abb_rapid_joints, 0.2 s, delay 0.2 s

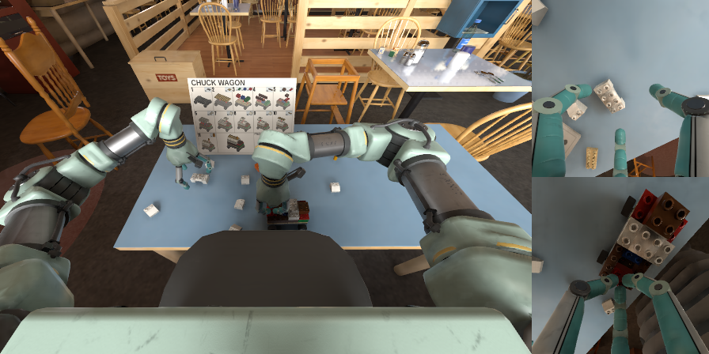R joints 81 17 -88 121 -136 115 64, 360 -17 801, 0 0 -100, -100 -3 0, 8, tips 0 -12 147, 10 6 147, -10 6 147. L joints 64 44 -62 98 -152 128 173, 509 266 784, 0 0 -100, -99 16 0, 92, tips 0 54 146, 46 -27 147, -47 -27 147. Torso joints 257. Base. Head 0 52. Camera 101 1 1286, 62 0 -79, 0 -100 0
T_ROB_R: MoveAbsJ [80.9,17.1,-88.4,121.4,-136.2,114.6,64.1], vmax, fine, tool0;
T_ROB_R: g_MoveTo 7.6;
T_ROB_R: Set_thumb [0.0,-11.8,146.8];
T_ROB_R: Set_index [10.3,5.7,146.6];
T_ROB_R: Set_middle [-10.3,5.8,146.6];
T_ROB_L: MoveAbsJ [64.4,43.7,-61.5,98.2,-152.4,127.5,173.3], vmax, fine, tool0;
T_ROB_L: g_MoveTo 92.0;
T_ROB_L: Set_thumb [0.0,54.1,146.4];
T_ROB_L: Set_index [46.4,-27.1,146.8];
T_ROB_L: Set_middle [-46.8,-27.3,146.8];
Set_torso [257.1];
Set_base [0.0,0.0,0.0];
Set_head [0.0,51.6];

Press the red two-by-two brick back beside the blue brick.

T_ROB_R: MoveAbsJ [79.5,17.2,-89.6,120.8,-137.5,113.5,64.2], vmax, fine, tool0;
T_ROB_R: g_MoveTo 8.2;
T_ROB_R: Set_thumb [0.0,-12.1,146.9];
T_ROB_R: Set_index [10.9,5.8,147.0];
T_ROB_R: Set_middle [-10.3,6.0,147.0];
T_ROB_L: MoveAbsJ [64.4,43.6,-61.6,97.9,-152.4,127.5,173.2], vmax, fine, tool0;
T_ROB_L: g_MoveTo 92.4;
T_ROB_L: Set_thumb [0.0,53.9,146.4];
T_ROB_L: Set_index [46.7,-27.2,146.8];
T_ROB_L: Set_middle [-47.2,-27.4,146.8];
Set_head [0.1,51.6];
